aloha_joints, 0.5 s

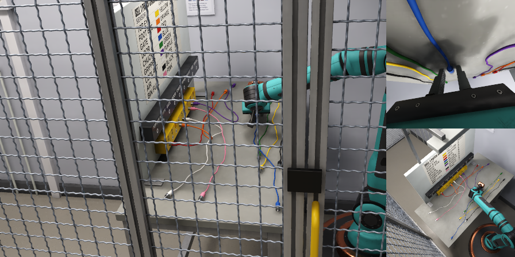R joints -5 -9 125 -54 57 97, 599 -107 17, 33 -65 -68, 89 45 0, 27. Camera -253 1452 901, 54 -70 -47, -82 -57 -9
[-0.083, -0.156, 2.189, -0.950, 0.986, 1.692, 0.25]

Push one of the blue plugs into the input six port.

[-0.083, -0.156, 2.188, -0.949, 0.987, 1.691, 0.00]
